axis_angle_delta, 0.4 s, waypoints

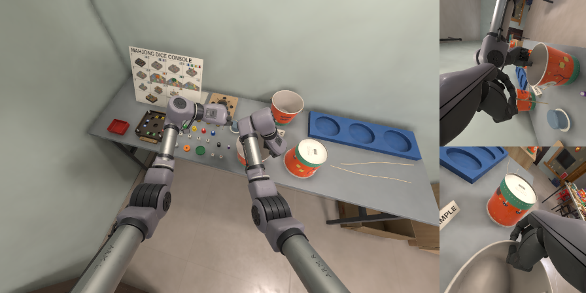R 571 -236 909, 5 12 -99, -40 -91 -13, 0, tips 15 36 109, 21 47 109, 5 44 67, -12 41 60, -27 38 54. L 661 -30 1020, 52 -47 -71, 43 87 -25, 0, tips 15 -41 109, 21 -49 109, 5 -45 63, -12 -43 56, -28 -40 51. Base. Head 0 62. Camera 224 0 1596, 47 0 -88, 0 -100 0

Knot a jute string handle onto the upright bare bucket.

right position: -0.3 0.1 0.0; rotation: 0.00 -0.01 -1.00 7.1; thumb: 0.1 0.5 -0.2; index: 0.0 -0.3 -0.3; middle: 0.0 0.0 -0.2; ring: 0.0 0.1 -0.2; little: 0.0 0.1 -0.2
left position: 0.0 0.0 0.0; thumb: 0.2 -0.7 -0.3; index: 0.0 0.7 -0.4; middle: 0.0 0.0 0.1; ring: 0.0 0.0 0.0; little: 0.0 0.0 0.0
base: 0.0 0.0 0.0
